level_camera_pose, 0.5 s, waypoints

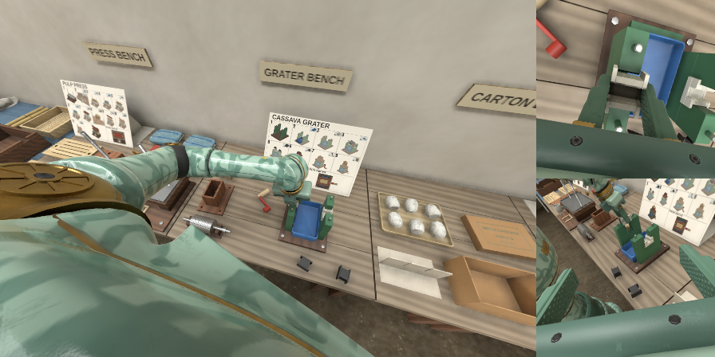R 426 305 6, -65 35 68, 73 5 68, 110. L 89 530 327, 19 96 22, 96 -13 -27, 33. Base. Camera 1454, 0 79 62, 100 0 0
R606576251435535568573505568110 L522633332519596522596487473033 B500500500

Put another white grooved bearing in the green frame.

R606576252 L523636332510597524596497473000
